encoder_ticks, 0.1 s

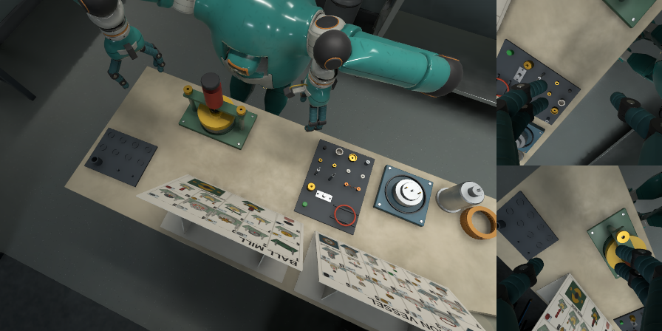R joints 137 75 -73 104 -57 107 96, 418 -187 287, 0 1 -100, -87 50 0, 85, tips 0 -51 145, 12 50 147, -12 50 147. L joints 123 97 -56 128 -52 107 -78, 323 265 243, 0 0 -100, -83 -56 0, 73, tips 0 46 145, 12 -45 146, -12 -45 146. Torso joints 404. Base. Camera 756 271 917, -31 -13 -94, -39 92 0
3612,2899,1220,3236,1400,3269,3143,85,0,-51,145,12,50,147,-12,50,147,3443,3147,1409,3501,1461,3265,1157,73,0,46,145,12,-45,146,-12,-45,146,404,0,0,2048

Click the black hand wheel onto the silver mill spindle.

3598,2918,1225,3222,1380,3284,3084,85,0,-52,145,12,50,146,-12,51,147,3442,3148,1408,3502,1461,3265,1157,74,0,46,145,12,-45,146,-12,-46,146,404,0,0,2048
